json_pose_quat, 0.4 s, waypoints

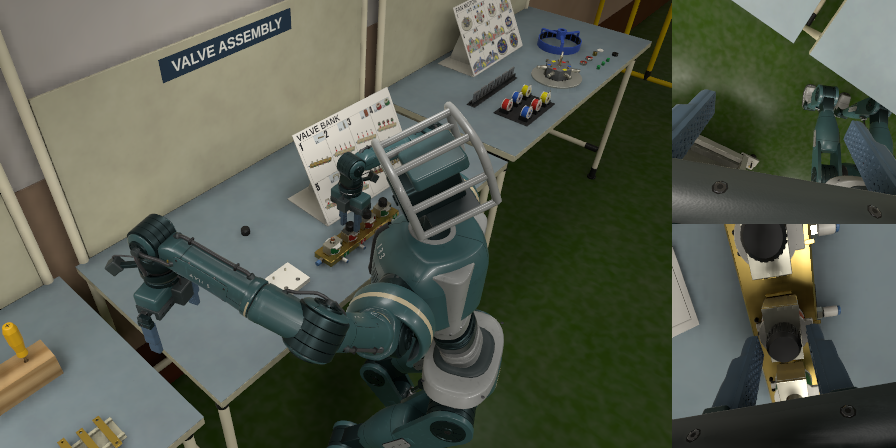R 317 -264 892, -1 0 -100, -96 27 1, 38. L 395 427 1188, 0 0 -100, 0 -100 0, 110. Base. Camera -145 960 2039, 29 -69 -66, -92 -38 0
{"right": {"position": [0.317, -0.264, 0.892], "rotation": [0.002, 0.604, -0.797, -0.003], "gripper": 0.038}, "left": {"position": [0.395, 0.427, 1.188], "rotation": [0.000, 1.000, 0.000, 0.000], "gripper": 0.110}, "base": [0.000, 0.000, 0.000]}

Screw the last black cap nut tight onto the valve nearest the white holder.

{"right": {"position": [0.349, -0.255, 0.916], "rotation": [0.002, 0.675, -0.738, -0.002], "gripper": 0.044}, "left": {"position": [0.395, 0.427, 1.189]}}
